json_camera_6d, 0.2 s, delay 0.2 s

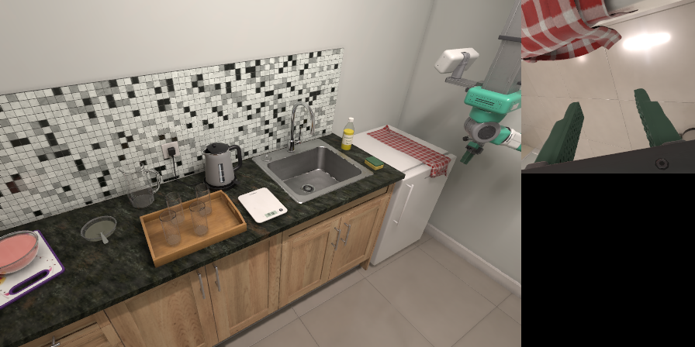R 1291 -76 1798, -43 86 28, 77 18 61, 54. Base. Camera 1837, -1 -82 -57
{"arm": {"position": [1.291, -0.076, 1.798], "rotation": [-0.473, -0.480, 0.739, 0.770, 0.184, 0.611], "gripper": 0.054}, "base": [0.000, 0.000, 0.000]}

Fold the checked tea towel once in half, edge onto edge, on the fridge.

{"arm": {"position": [1.276, -0.132, 1.786], "rotation": [-0.471, -0.482, 0.739, 0.784, 0.156, 0.602], "gripper": 0.060}, "base": [0.000, 0.000, 0.000]}
